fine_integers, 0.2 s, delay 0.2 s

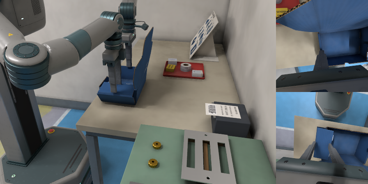R 541 -124 873, 0 3 -100, 0 100 3, 57. L 537 114 868, 0 0 -100, 1 -100 0, 0. Base. Camera 806 -909 1313, -19 85 -50, 98 21 -1
54134,-12419,87335,-66,-31374,-513,5682,53694,11447,86823,31391,89,-22,0,0,0,0

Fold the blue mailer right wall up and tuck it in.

54554,-14742,87386,-35,-31280,-3265,6782,53793,11476,86243,31400,97,-13,0,2,-1,1
